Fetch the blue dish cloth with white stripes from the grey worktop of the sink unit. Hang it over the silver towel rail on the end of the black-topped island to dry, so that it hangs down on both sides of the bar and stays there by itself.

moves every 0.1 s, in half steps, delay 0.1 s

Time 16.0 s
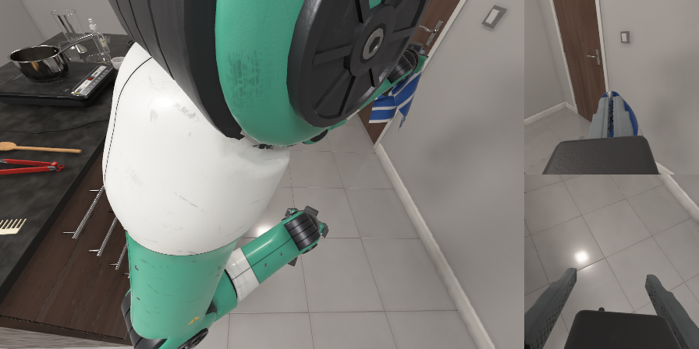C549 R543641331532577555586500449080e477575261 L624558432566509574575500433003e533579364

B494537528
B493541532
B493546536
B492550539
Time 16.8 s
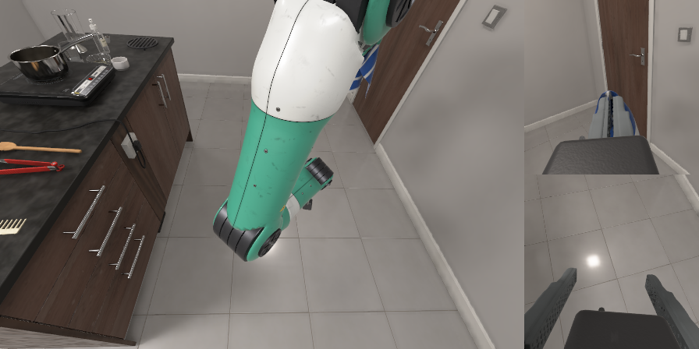C549 R549641373520577561595500468080e500575292 L608558489550509586587500450003e533579403

B488567552
B488569554
B488570555
B487572556
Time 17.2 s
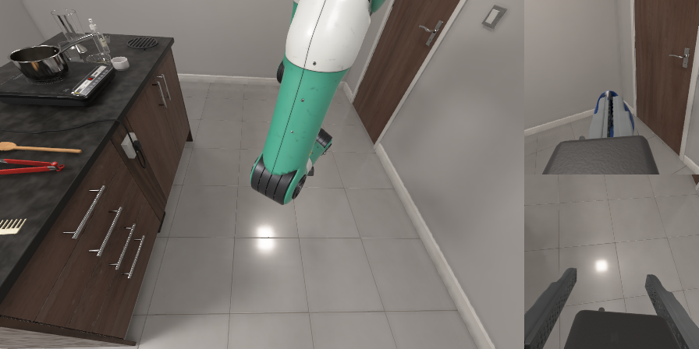C549 R549641406510577563599500483080e512575317 L588558529536509593593500464003e528579432

B486573557
B486573557
B487572556
B487572556
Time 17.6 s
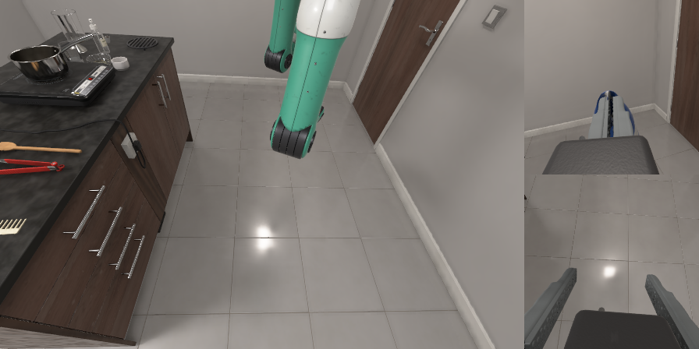C549 R542641441499577564600500501080e521575347 L560558569519509598598500481003e517579463

B487571555
B488570554
B488567553
B489565551
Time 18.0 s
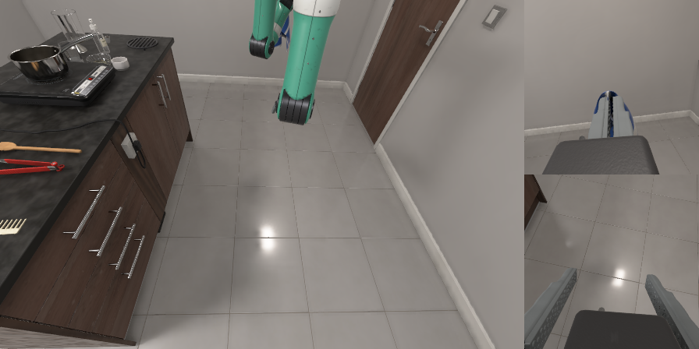C549 R530641473489577563599500517080e525575377 L526558602503509600600500497003e501579491

B489562548
B490559546
B490556543
B491552540
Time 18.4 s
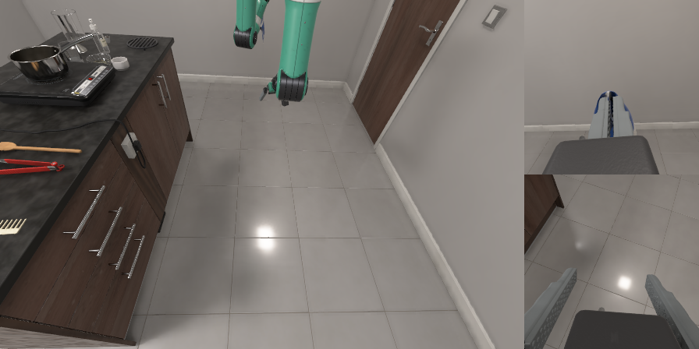C549 R515641499479577561595500532080e524575403 L492558626488509599599500512003e484579513

B492547537
B494543533
B495538529
B495533526
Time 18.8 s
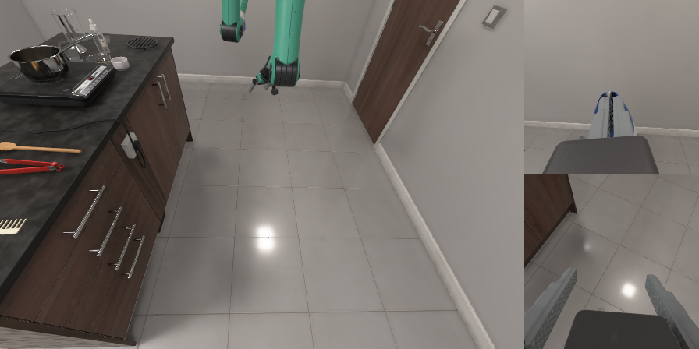C549 R500641517473577558591500542080e521575423 L464558642477509597597500523003e469579528

B496527522
B497522517
B498516512
B498511508
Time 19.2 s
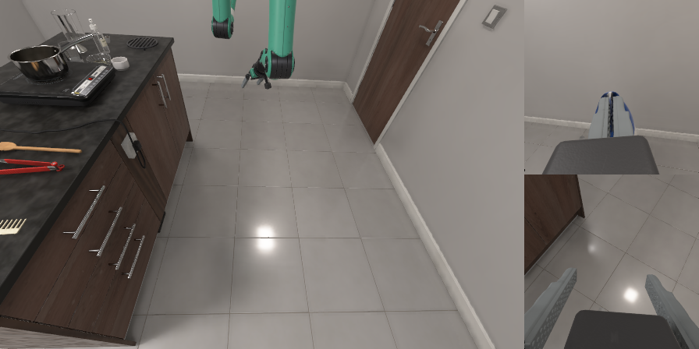C549 R491641528469577556588500548080e518575435 L446558649470509595595500530003e459579536

hold
B501503503
B505506506
B509512511
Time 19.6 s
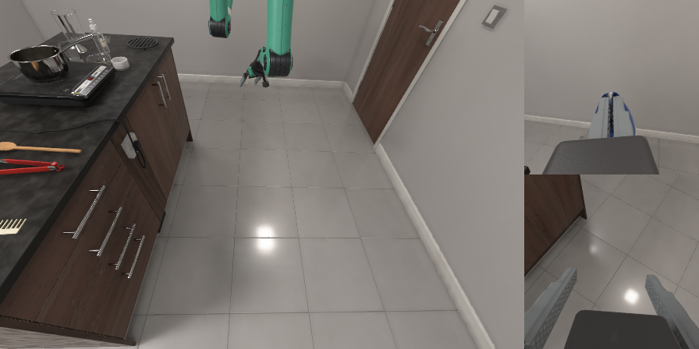C549 R489641530468577556587500549080e517575438 L442558650469509595595500531003e456579538

B512518516
B515523520
B519528525
B522533530
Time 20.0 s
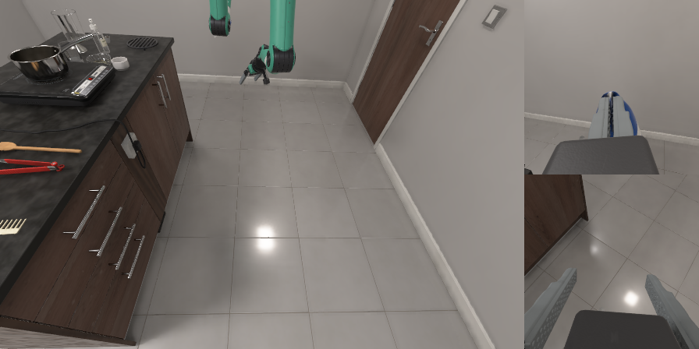C549 R488641538466577554585500553080e520575448 L436558657465509593593500536003e455579545

B525538534
B527542537
B530546541
B532549544
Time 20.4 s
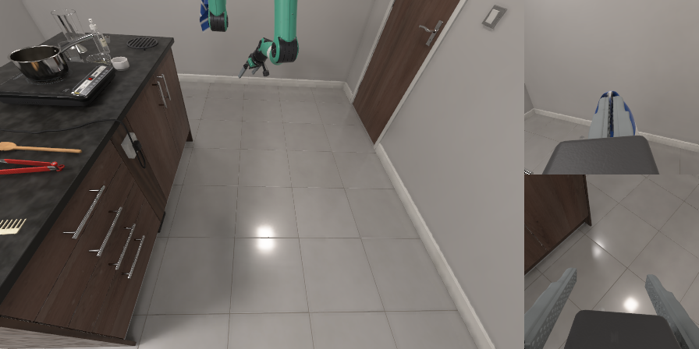C549 R484641558460577551579500561080e525575471 L421558670456509589590500545003e451579561

B534553547
B535556549
B536558551
B537559553
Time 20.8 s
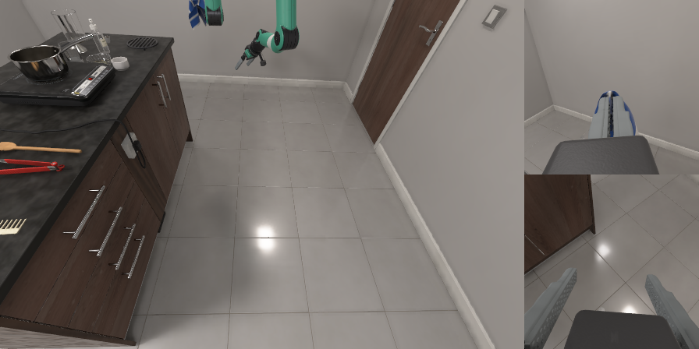C549 R476641584454577545570500572080e529575504 L397558687444509582582500557003e442579582

B538561554
B539562555
B539562555
B539561555
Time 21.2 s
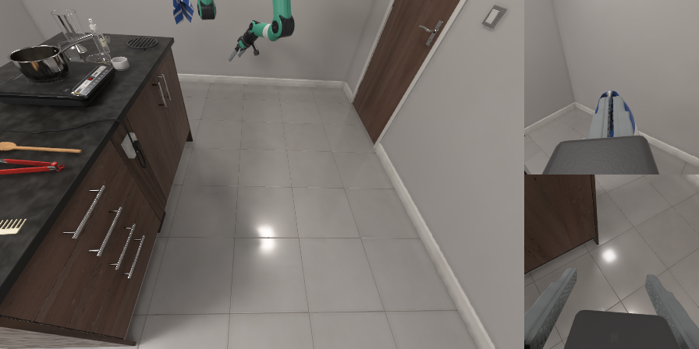C549 R462641612447577536557500582080e527575542 L367558701431509572572500569003e429579605

B539561554
B538560553
B536558551
B535555549
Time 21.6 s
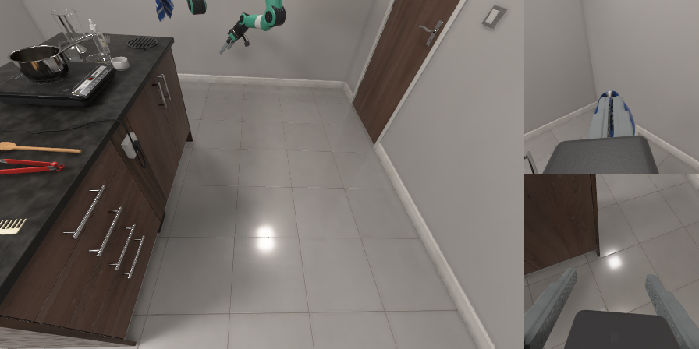C549 R443641639442577527543500590080e519575579 L335558711420509560560500580003e412579626

B534552547
B532549544
B529546541
B527542538
